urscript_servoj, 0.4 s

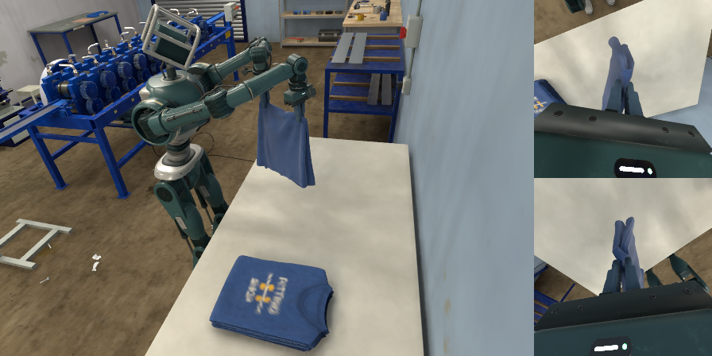R joints 110 6 -91 47 -75 100 -105, 574 -45 1229, 3 6 -100, -52 -85 -7, 9. L joints 115 22 -87 97 112 -102 46, 407 59 1229, 3 6 -100, 51 85 7, 7. Torso joints 480. Base. Camera 823 -1233 1817, -26 77 -58, 96 27 -7
servoj([1.9132, 0.1065, -1.5823, 0.8281, -1.3045, 1.7537, -1.8368]) # right
rq_move(235) # right
servoj([2.0094, 0.3906, -1.5189, 1.6902, 1.9572, -1.7862, 0.7949]) # left
rq_move(238) # left
set_torso([0.480])
set_base([0.000, 0.000, 0.0000])

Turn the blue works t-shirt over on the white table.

servoj([1.9254, 0.1715, -1.5821, 0.8873, -1.3128, 1.6879, -1.6234]) # right
rq_move(239) # right
servoj([2.0554, 0.3973, -1.5962, 1.6084, 1.8926, -1.7873, 0.4458]) # left
rq_move(239) # left
